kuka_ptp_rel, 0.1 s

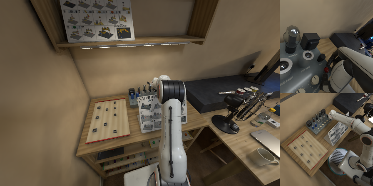R joints 18 36 86 -57 47 67, 716 -300 872, 0 0 -100, 39 -92 0, 19, tips 24 39 155, 24 94 157, 9 64 99, -14 58 90, -30 55 80. Torso joints 465. Base. Camera 26 132 1545, 77 -21 -61, -27 -96 0

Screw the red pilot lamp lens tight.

GRIP(18.2)
SET_middle({middle_x 0.0, middle_y -0.9, middle_z 1.4})
SET_ring({ring_x 0.0, ring_y -0.3, ring_z 3.3})
